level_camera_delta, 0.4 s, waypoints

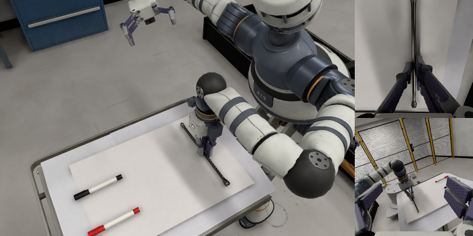R -74 465 754, 23 7 -97, -93 31 -20, 120. L 70 696 517, -2 100 -1, 87 2 49, 8. Camera 1512, 0 74 67, 100 1 0

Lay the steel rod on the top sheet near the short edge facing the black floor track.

R500500500 L500501500500501501498
